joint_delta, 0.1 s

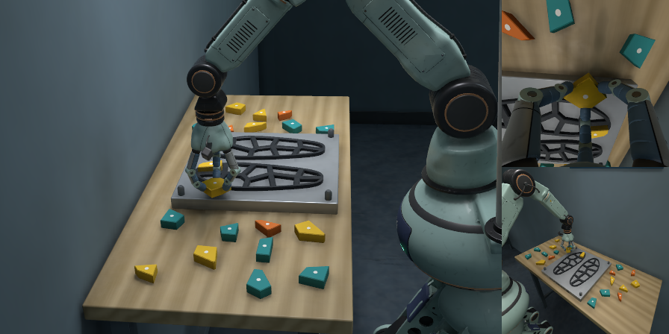R joints 2 30 102 1 42 24, 491 -12 71, 0 1 -100, 90 -44 0, 43, tips 0 -29 146, 26 15 146, -26 15 146. Torso joints 291. Base. Camera 235 1233 784, 12 -87 -47, -99 -12 -4

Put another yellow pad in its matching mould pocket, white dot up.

R525489522498488682485t500526488i467483481m533479479 B500500500
